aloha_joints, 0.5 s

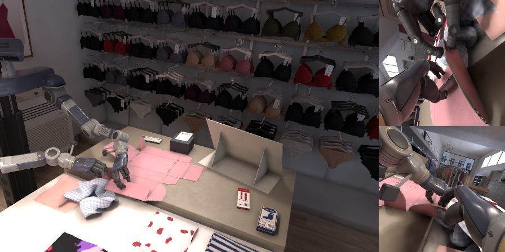R joints 32 58 -86 87 -3 -33 87, 643 -2 57, 49 47 -73, 82 2 57, 9, tips 16 40 120, 22 63 123, 6 64 122, -9 40 60, -21 40 54. L joints 2 61 -26 39 59 -50 -81, 748 27 20, 55 -5 -83, -23 95 -21, 42, tips 10 -21 124, 23 -81 125, 6 -75 125, -10 -41 65, -21 -39 59. Torso joints 518. Base. Camera 1460 -783 820, -40 82 -41, 88 46 7
[0.039, 1.073, -0.450, 0.683, 1.027, -0.881, -1.421, 0.44, 0.010, -0.021, 0.124, 0.023, -0.081, 0.125, 0.006, -0.075, 0.125, -0.010, -0.041, 0.065, -0.021, -0.039, 0.059, 0.565, 1.016, -1.501, 1.515, -0.048, -0.577, 1.519, 0.10, 0.016, 0.040, 0.120, 0.022, 0.063, 0.123, 0.006, 0.064, 0.122, -0.009, 0.040, 0.060, -0.021, 0.040, 0.054, 0.518, 0.000, 0.000, 0.000]

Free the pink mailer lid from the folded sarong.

[0.032, 1.073, -0.445, 0.646, 1.039, -0.873, -1.445, 0.45, 0.016, -0.018, 0.125, 0.023, -0.077, 0.125, 0.006, -0.075, 0.125, -0.010, -0.041, 0.064, -0.021, -0.039, 0.059, 0.531, 1.158, -1.533, 1.386, 0.199, -0.439, 1.532, 0.00, 0.018, 0.056, 0.114, 0.021, 0.053, 0.120, 0.005, 0.055, 0.120, -0.010, 0.042, 0.056, -0.021, 0.041, 0.052, 0.517, 0.000, 0.000, 0.000]
